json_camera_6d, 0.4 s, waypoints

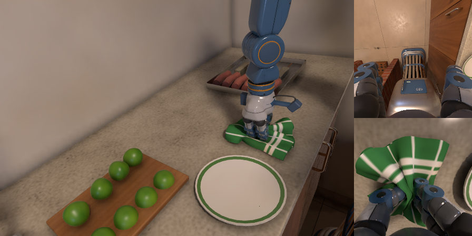R 217 32 623, 16 83 53, -62 50 -60, 3, tips 0 -18 116, 14 7 119, -15 8 119. L 310 122 106, 13 84 53, -77 -25 58, 115, tips 0 72 116, 15 -71 117, -15 -71 117. Camera 1318, -13 -84 -53
{"right": {"position": [0.217, 0.032, 0.623], "rotation": [0.769, 0.229, -0.597, -0.619, 0.502, -0.605], "gripper": 0.003, "thumb": [0.000, -0.018, 0.116], "index": [0.014, 0.007, 0.119], "middle": [-0.015, 0.008, 0.119]}, "left": {"position": [0.310, 0.122, 0.106], "rotation": [-0.620, 0.487, -0.615, -0.774, -0.254, 0.580], "gripper": 0.115, "thumb": [0.000, 0.072, 0.116], "index": [0.015, -0.071, 0.117], "middle": [-0.015, -0.071, 0.117]}}

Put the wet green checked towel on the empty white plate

{"right": {"position": [0.206, 0.003, 0.594], "rotation": [0.769, 0.228, -0.597, -0.619, 0.498, -0.608], "gripper": 0.000, "thumb": [0.000, 0.001, 0.102], "index": [0.015, -0.010, 0.109], "middle": [-0.015, -0.008, 0.109]}, "left": {"position": [0.310, 0.122, 0.106], "rotation": [-0.620, 0.487, -0.615, -0.774, -0.253, 0.580], "gripper": 0.115, "thumb": [0.000, 0.072, 0.116], "index": [0.015, -0.071, 0.117], "middle": [-0.015, -0.071, 0.117]}}
